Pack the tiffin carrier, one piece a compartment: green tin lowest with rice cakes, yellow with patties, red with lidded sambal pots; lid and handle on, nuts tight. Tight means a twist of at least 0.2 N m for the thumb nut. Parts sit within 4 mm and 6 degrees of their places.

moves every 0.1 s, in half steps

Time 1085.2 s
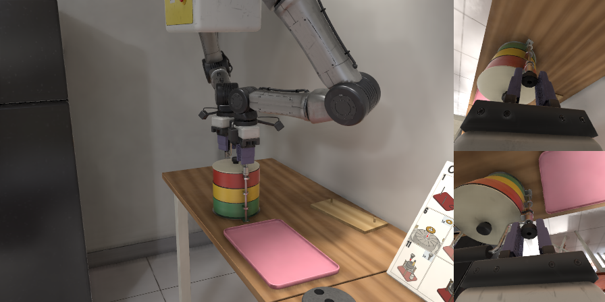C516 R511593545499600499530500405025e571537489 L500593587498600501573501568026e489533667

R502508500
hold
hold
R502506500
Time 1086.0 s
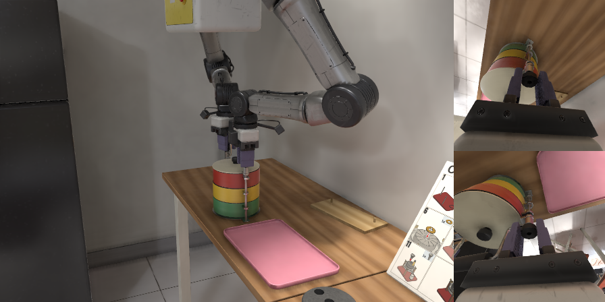C516 R511595545498600500518500402025e569538486 L500593587499600501581501559026e492533667

R502504500500592500500 L500502500500594500500
R502504500500608500500 L500502500500606500500e587474496
R502506500500614500500 L500502500500612500500e577476493
R502506498500614500500 L502502502500614500500e545486495
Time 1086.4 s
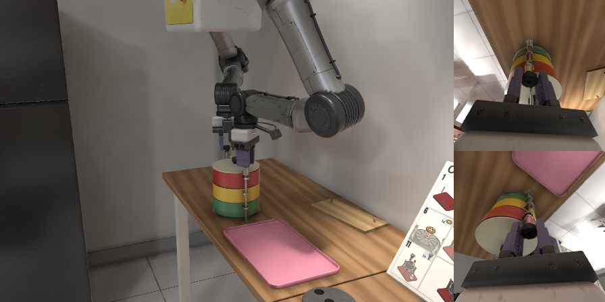C516 R512595546498600501450500413025e556542476 L499593586499600501600501492026e507528666

R502506498500614500500 L502500502500614500500e516494498
R502506498500614500500 L502502500500612500500e502500500
R502506498500614500500 L502502500500612500500e500500500
R502506498500614500500 L502502500500614500500e498500502
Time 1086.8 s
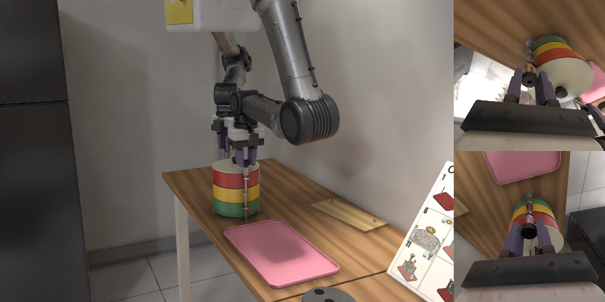C516 R513595546499600502403500475025e541545468 L499593586500600501564501423026e509528665

R500506498500614500500 L502502500500614500500e498500502
R500506498500614500500 L502502500500614500500e502498502
R500506498500614500500 L502500500500612500500e506498501
R498506498500614500500 L502500500500614500500e498500502
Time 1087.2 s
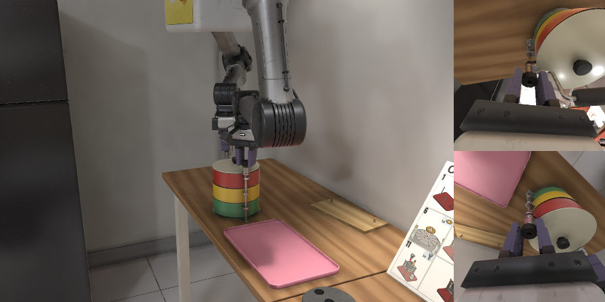C516 R513595545501600502415500552025e523545464 L498593586501600501489501401026e509527665

R498506498500614500500 L502500500500614500500e498500502
R498506498500614500500 L502500500500614500500e502498500
R498506500500612500500 L502502498500610500500e525492495
R498506500500600500500 L502502498500600500500
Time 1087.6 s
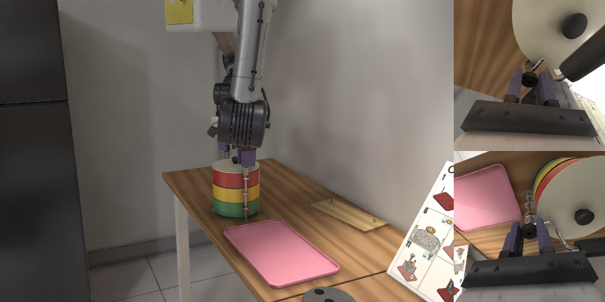C516 R513595544502600501478500597025e504544463 L497593587501600499421501439026e511527665

R498506500500586500500e424490509 L502502498500586500500
R498506500500566500500 L502502498500564500500
R498506500500546500515 L500502498500542500514
R498506500500524500507 L500502498500522500507
